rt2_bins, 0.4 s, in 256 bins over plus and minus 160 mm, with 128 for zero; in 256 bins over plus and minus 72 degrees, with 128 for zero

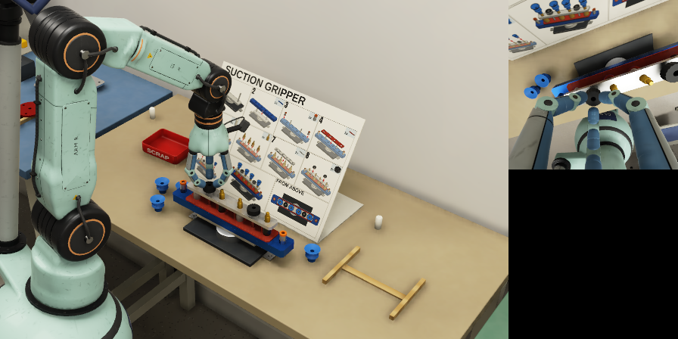R 302 27 983, 0 0 -100, -56 -83 0, 21, tips 0 -19 146, 16 9 146, -15 9 146. Base. Camera -428 -1112 1966, 49 65 -58, 81 -59 2

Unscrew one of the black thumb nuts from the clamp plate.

0 128 128 122 127 128 72 217 128 128 128 128 128 128 128 128 128 128 128 128
